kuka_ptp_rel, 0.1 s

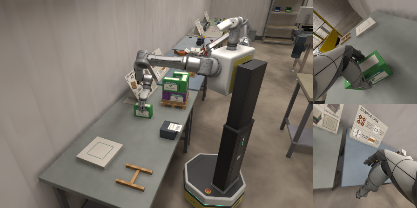R joints 99 82 -123 118 -135 36 -96, 541 -352 194, 0 0 -100, 100 0 0, 95, tips 9 -6 134, 24 103 137, 7 108 135, -11 108 132. L joints 83 57 -119 85 -89 80 -14, 521 402 90, 0 0 -100, 55 -84 0, 69, tips 12 -8 134, 25 -93 136, 7 -94 136, -11 -94 132. Torso joints 833. Base. Camera -652 1268 986, 65 -56 -51, -65 -76 0

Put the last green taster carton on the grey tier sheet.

R: GRIP(96.1)
L: PTP_REL {A1 0.03, A2 0.16, A3 -0.04, A4 0.23, A5 -0.07, A6 -0.03, A7 0.08}
L: GRIP(65.2)
L: SET_thumb({thumb_x 1.1, thumb_y -3.3, thumb_z -0.1})
L: SET_index({index_x 0.0, index_y 3.6, index_z 0.0})
L: SET_middle({middle_x 0.0, middle_y 3.9, middle_z 0.0})
L: SET_ring({ring_x 0.0, ring_y 3.5, ring_z 0.0})
